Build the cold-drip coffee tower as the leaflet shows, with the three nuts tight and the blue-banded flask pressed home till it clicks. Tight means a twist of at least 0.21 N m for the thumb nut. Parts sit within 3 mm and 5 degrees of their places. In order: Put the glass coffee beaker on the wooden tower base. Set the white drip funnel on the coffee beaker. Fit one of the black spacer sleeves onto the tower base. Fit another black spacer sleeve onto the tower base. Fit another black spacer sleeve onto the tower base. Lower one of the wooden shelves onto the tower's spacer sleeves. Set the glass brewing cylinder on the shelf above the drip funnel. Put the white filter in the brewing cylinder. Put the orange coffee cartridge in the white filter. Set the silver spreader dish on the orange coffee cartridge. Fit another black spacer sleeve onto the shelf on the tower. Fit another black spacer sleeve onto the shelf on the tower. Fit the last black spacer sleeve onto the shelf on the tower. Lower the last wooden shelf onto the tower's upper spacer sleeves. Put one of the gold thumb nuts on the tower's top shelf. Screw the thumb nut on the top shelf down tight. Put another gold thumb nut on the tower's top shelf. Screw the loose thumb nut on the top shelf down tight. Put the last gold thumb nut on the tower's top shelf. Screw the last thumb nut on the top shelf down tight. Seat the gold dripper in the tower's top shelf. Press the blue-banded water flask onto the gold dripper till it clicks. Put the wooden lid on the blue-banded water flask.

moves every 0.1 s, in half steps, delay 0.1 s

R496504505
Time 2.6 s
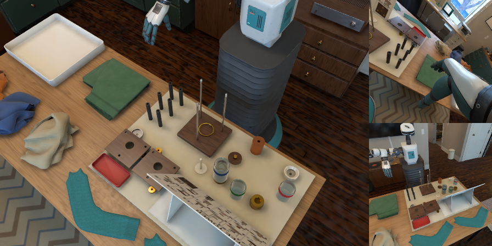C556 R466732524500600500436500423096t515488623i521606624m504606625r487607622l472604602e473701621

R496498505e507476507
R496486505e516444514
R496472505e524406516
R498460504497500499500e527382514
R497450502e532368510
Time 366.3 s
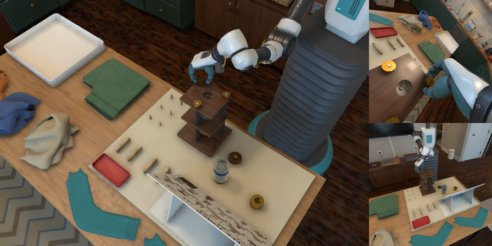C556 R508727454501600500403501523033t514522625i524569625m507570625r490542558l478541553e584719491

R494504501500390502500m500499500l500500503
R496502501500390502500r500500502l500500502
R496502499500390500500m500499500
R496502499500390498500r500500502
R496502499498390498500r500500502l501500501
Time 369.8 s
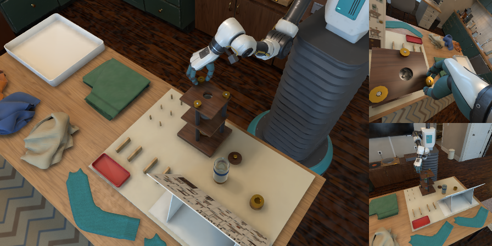C556 R508728454500600500405500470030t515524624i524569625m506569625r490540560l479539555e583725498

R496502499500390500500m500501500r500501503
R496502499498390498500r500500502
R494504499498390498500r500500502l500500502
R494504501500390498500t500505500i500496500m500495500l500500503
R496502499500390498500
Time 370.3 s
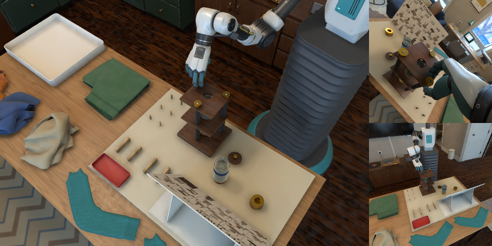C556 R508728454499600500474500404031t515524624i524569625m506570625r491540565l479539557e567722512

R496502499498402498500t500505500
R496502499498438498500t500499500i500496500m500496500
R496502499500486498500t500499500m501500500
R496502499500544498500t500504499i499500500m500499499
R494502501500586500500t501517496i499496499m500495498r500501498l501500498
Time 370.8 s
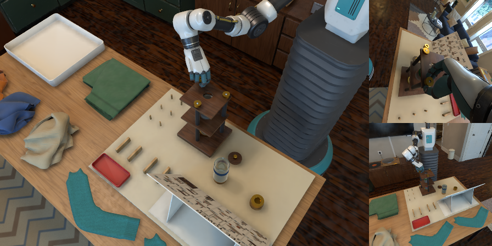C556 R508728454500600500538500407023t515526625i524564625m506564625r491540566l478539560e558709511

R496504501500604500500t502527491i498490496m499488495r500500497
R496502499500610500500t504530489i498485495m499486494l501500497
R495502497500612500500m499486494r500500497l501500497
R495502497500612500500t504529489i498485495m500485494r500500497
R495502497500610500500m500486494l500500498
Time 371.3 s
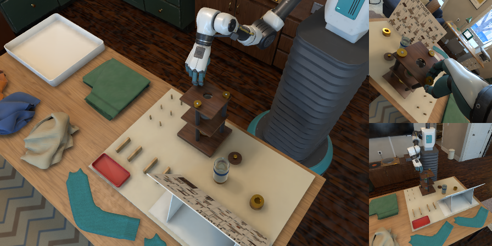C556 R508728454501600500451500413019t515530624i524564625m505563624r491540563l479539557e571725510

R495502497502610500500t504529489m500487495r499500497l500500498
R495502497502610500500t503528489i497488496m500488495l500500498
R495502497502610500500t503526490i497489496m500489495r500500497l500501498
R495502497504610501500t503524492i498490497m500490496r500501497l500501498
R494502499504608501500t503523492i498490497l500501498
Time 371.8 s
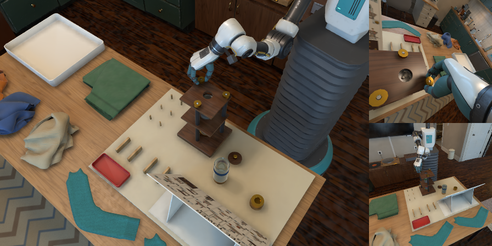C556 R508728454501600498400501495019t514529624i524563625m506563625r490540559l479540554e584723495

R494502499502608500500
R494502499502600500500t504522492i498491497m499491496r500501499l500501499
R494500499502562498500t504521493
R496500501502524498500r500502499l500501499
Rt504523492i499490497m500490496
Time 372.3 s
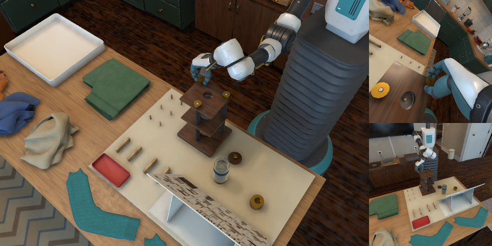C556 R508728454499600499430500572019t514529624i523563625m505563625r490541557l478541551e580708486

Rt504525492m500489496
Rt502519494i499492497m500492497
R494500499500504500500t501506498i499497499m500497499
R494500499500502500500t500499500i499501500m500501500
R494502499500466498500t500497500i499503500m500503500
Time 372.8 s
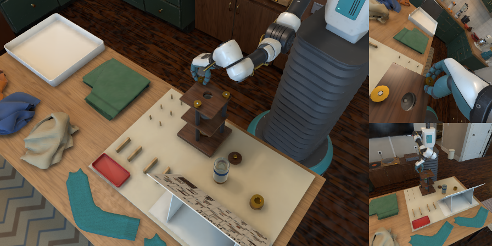C556 R508728454499600500433500574021t515528624i524564625m505563625r490543556l478542551e579707486

R496502499500424498500t500496500i500505500m500505500
R498504500500400500500i500504500
R496504501500394500500i500502500
R495502503500392500500r500499502l500499501
R496502501500390500500i500501500m501501500r500498506l501498505
